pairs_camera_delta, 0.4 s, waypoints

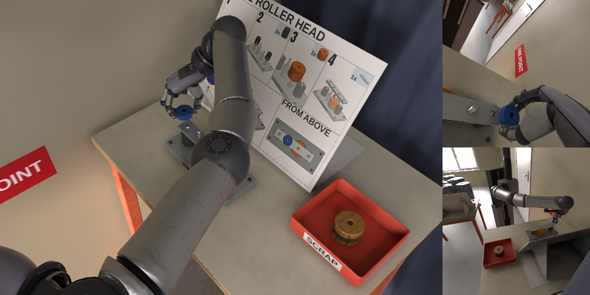R -81 -81 941, 0 66 75, -99 10 -9, 31, tips 12 17 104, 21 60 106, 6 60 105, -8 36 47. Base. Camera 747, 0 -67 -75

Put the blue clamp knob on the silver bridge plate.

position x=+29 y=+27 z=-38 rotation rx=-0.6 ry=-19.5 rz=-22.3 grip=-15 thumb thumb_x=+2 thumb_y=+21 thumb_z=-6 index index_x=-2 index_y=-11 index_z=-2 middle middle_x=+0 middle_y=-10 middle_z=-3 ring ring_x=+0 ring_y=+0 ring_z=+0 | base forward=+0 left=+0 turn_left=+0.0
